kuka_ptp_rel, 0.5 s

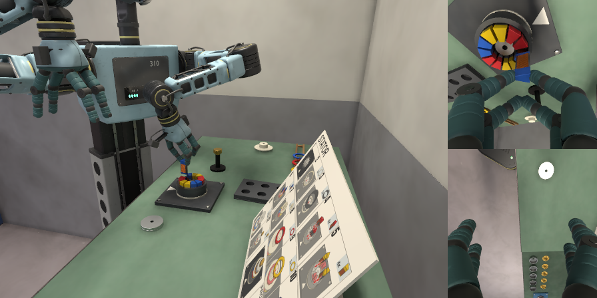R joints 109 77 -75 123 113 -115 23, 341 -305 321, 0 0 -100, 88 47 0, 112, tips 19 -66 131, 19 66 131, -19 66 131, -19 -66 131. L joints 97 3 -103 109 99 -98 105, 296 18 118, 0 40 -91, -100 1 0, 13, tips 19 14 130, 19 -15 130, -19 -6 127, -19 5 128. Torso joints 728. Base. Camera 948 -501 451, -65 68 -35, 72 69 0

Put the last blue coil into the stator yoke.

L: PTP_REL {A1 -3.06, A2 -1.19, A3 -3.64, A4 -1.64, A5 -3.78, A6 2.59, A7 -0.48}
L: GRIP(0.0)
